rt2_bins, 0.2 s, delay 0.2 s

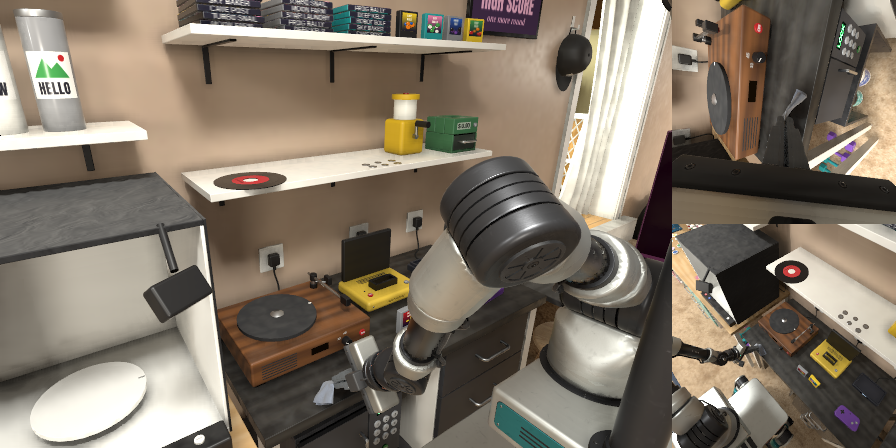R 383 259 835, 74 0 -67, -67 0 -74, 3. Camera -191 645 1451, 78 -52 -34, -55 -83 -1

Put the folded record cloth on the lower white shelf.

0 137 128 137 128 132 128 243
